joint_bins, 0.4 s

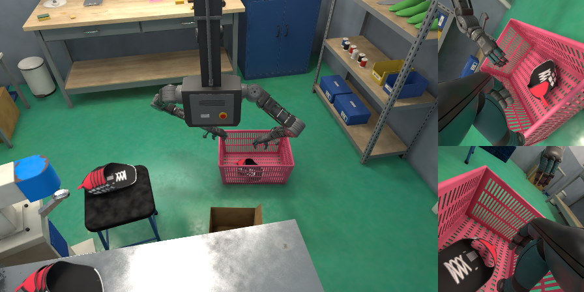R joints -44 51 -6 98 -78 41 64, 188 -348 265, 14 5 -99, 15 99 7, 55, tips 15 12 124, 21 82 125, 4 82 125, -12 82 121. L joints 48 29 -119 120 -4 -52 28, 199 -28 356, 35 5 -94, 2 100 6, 54, tips 15 -12 124, 21 -81 125, 4 -81 125, -12 -83 122. Torso joints 5. Base. Camera -1478 -58 1937, 71 1 -70, 0 -100 -2

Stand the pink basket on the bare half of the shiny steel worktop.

86 138 184 132 148 141 88 147 128 128 128 128 128 128 128 128 128 128 128 128 123 123 128 117 125 132 130 145 128 128 128 128 128 128 128 128 128 128 128 128 128 128 128 128
